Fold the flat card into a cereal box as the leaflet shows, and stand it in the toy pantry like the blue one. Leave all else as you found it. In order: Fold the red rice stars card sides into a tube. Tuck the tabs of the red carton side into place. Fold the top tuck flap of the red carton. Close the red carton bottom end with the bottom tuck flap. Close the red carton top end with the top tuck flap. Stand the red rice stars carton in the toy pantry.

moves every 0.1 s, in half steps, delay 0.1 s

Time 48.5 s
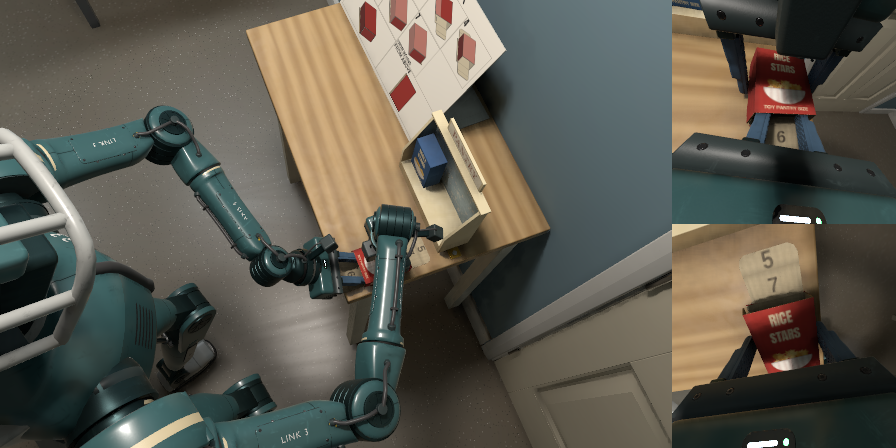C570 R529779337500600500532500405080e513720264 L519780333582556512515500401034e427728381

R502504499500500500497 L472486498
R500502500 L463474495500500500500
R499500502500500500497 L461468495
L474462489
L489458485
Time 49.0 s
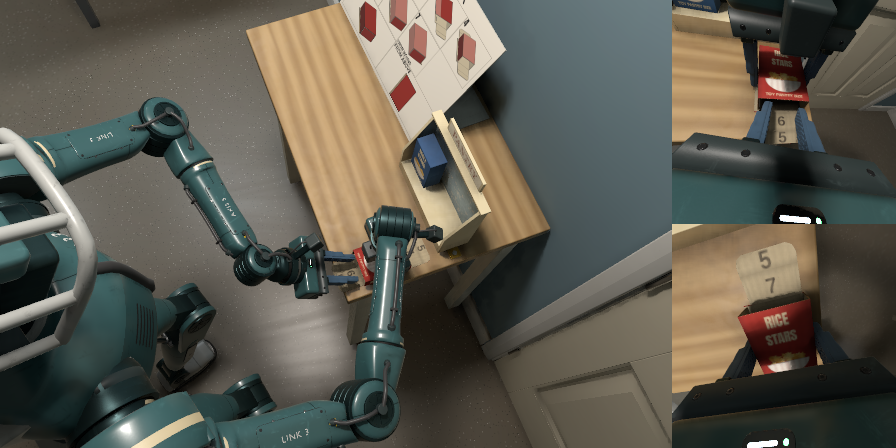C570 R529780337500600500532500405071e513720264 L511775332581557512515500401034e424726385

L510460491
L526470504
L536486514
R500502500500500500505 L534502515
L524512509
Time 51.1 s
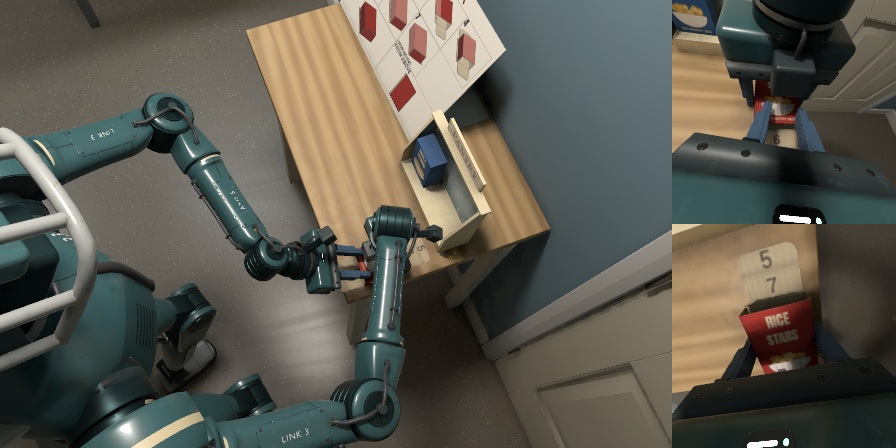C570 R529780337500600500532500405073e513720264 L517769333581557512515500401034e428723384

L500508500
L500510500
L500510500
L500510500
L500508500
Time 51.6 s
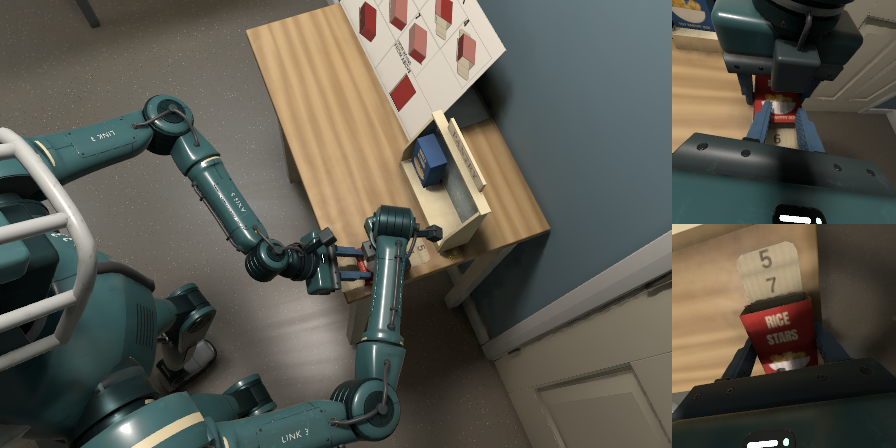C570 R529780337500600500532500405073e513720264 L518771333581557512515500401034e427724384

hold
hold
R499500498500500500494 L498506501
L498508501
L498510501
hold
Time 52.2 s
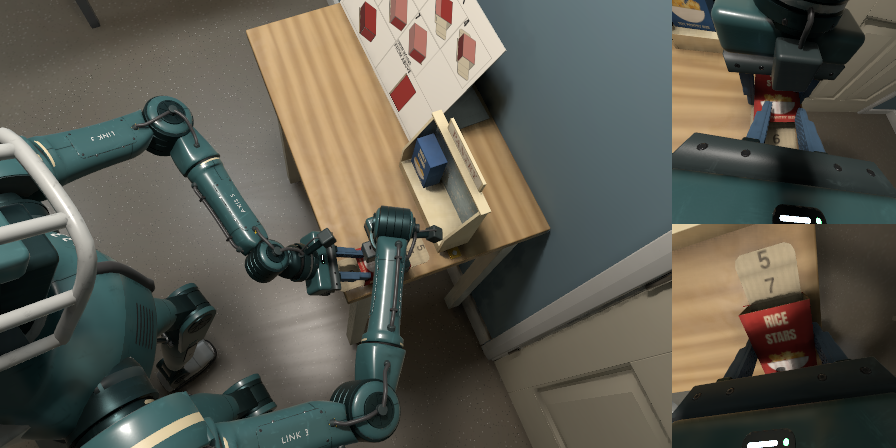C570 R529780337500600500532500405069e513720264 L518771333581557512515500401034e427724383

R500498500
hold
R500498500500500500496
R500498500500500500509 L499510502
hold
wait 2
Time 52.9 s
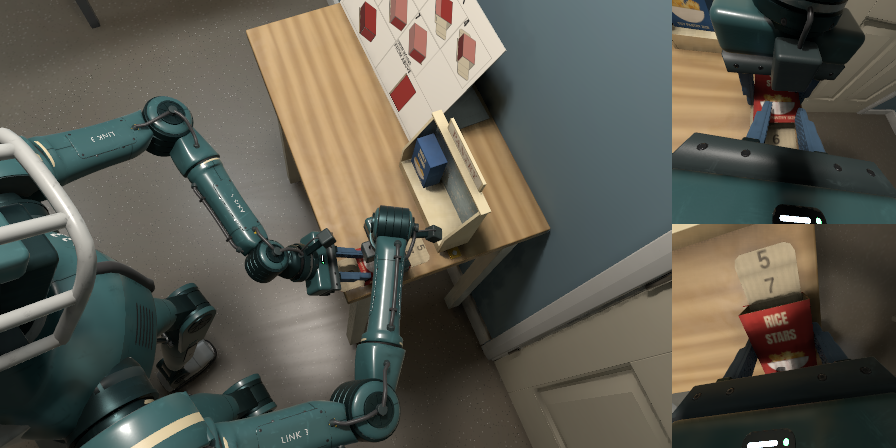C570 R529780337500600500532500405070e513720264 L518771333582556512515500401034e427724383

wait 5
R502498499501500502490 L486494502
L470476505
L456454513502502499500
R500496500 L444446523503504497522
R496480501501498498500 L445444531506506494500
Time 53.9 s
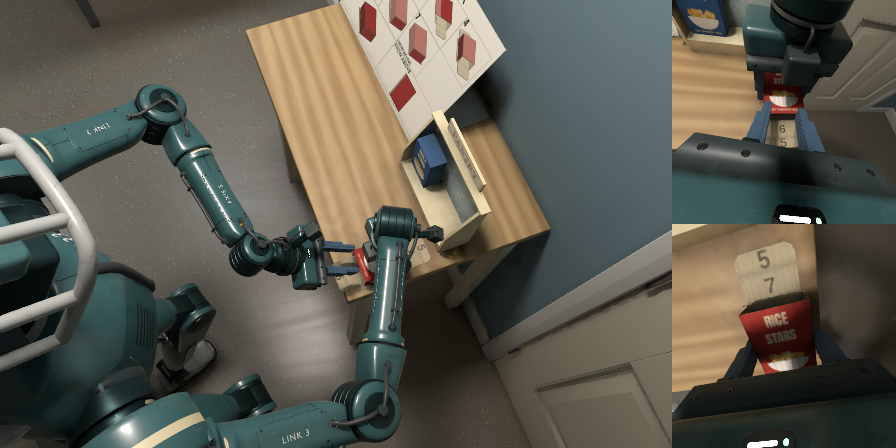C570 R529779337499600500532500405069e514720264 L508763336582556512513501401040e422721391

R494458502505494494500 L447444539510510493500
R491432505515484489500 L451442544514514490500
R486414508526472482500 L456440547516518485500
R483418512530464476500 L460438548521524481500
R484432515534462475500e513480448 L466438548527528477500
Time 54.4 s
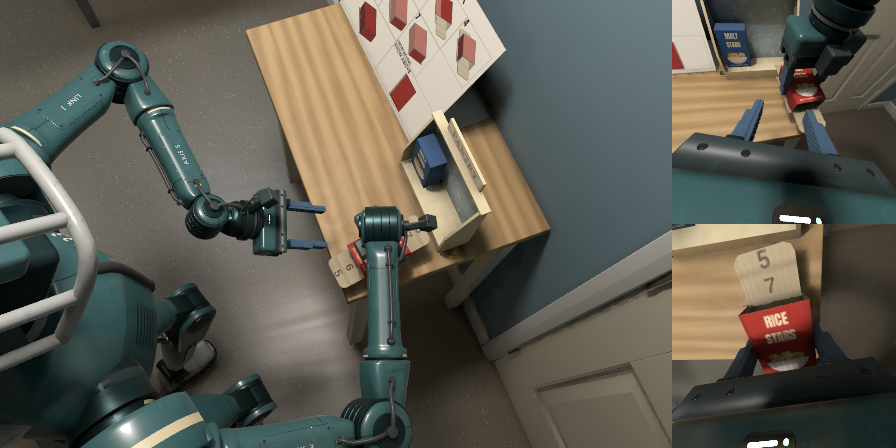C570 R526763338510598515548509412069e517716257 L496749346588546507501512401056e409712403

R482440518536460474500 L477436547528532475500
R482448516534462475500 L485440540530534474500
R482452518534462475500 L495444533532534474500
R482454518536462474500 L508448525532534474500
R482458516536462474500 L529454514530534474500
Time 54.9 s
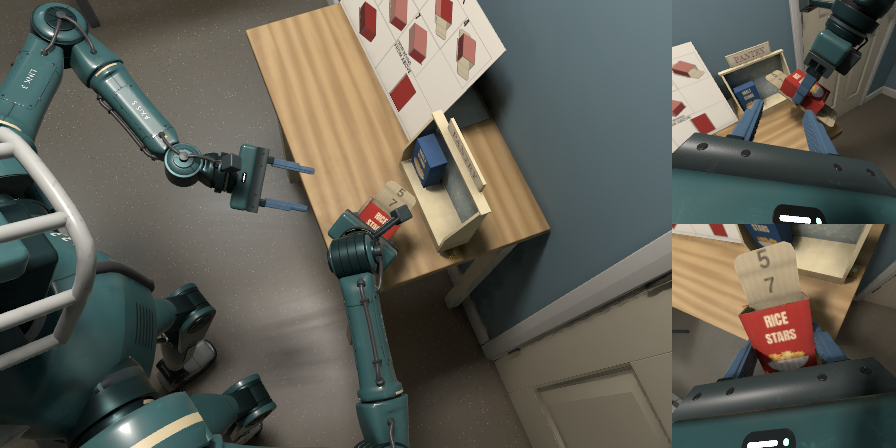C570 R521747343520581555582517445069e519713240 L492730357596522485477545414056e384699413

R479460515534462475500 L548464506527530477500
R483468512527468479500 L551480495518520484500
R488476510521478485500 L543494491508510491500
R495488506510488493500 L523500493
R498498501504496499500
